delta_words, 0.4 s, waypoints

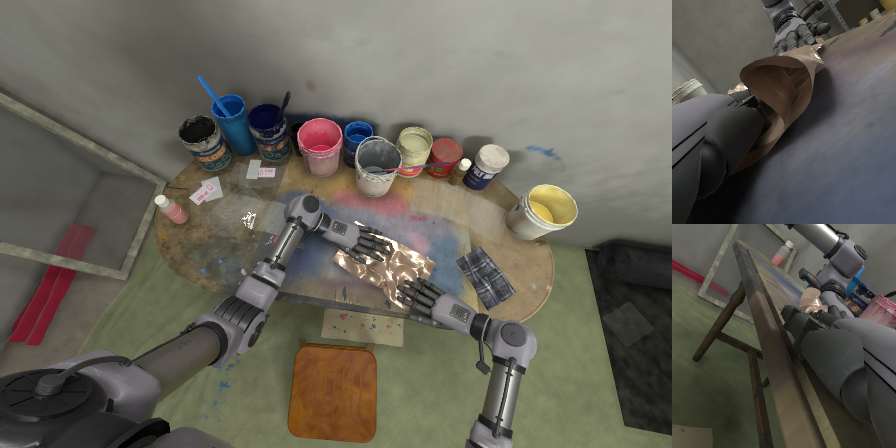R 244 788 95, -31 93 20, -79 -37 49, 32, tips 56 104 74, 30 144 95, 5 157 97, -20 145 96, -44 122 85. L 59 794 274, 39 91 -13, -86 41 31, 29, tips 56 -104 74, 30 -143 97, 5 -153 102, -20 -145 97, -44 -122 85. Base. Camera 1248, 0 91 42, 100 0 0

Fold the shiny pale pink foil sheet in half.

R down 6 near 2 tipnear 1 tipright 1 close 4t500500500i500498503m500493508r500499502l500500500 L left 3 down 7 near 1 tipleft 2 close 15t500500500i499505505m500511511r500500500l500501501 B500500500
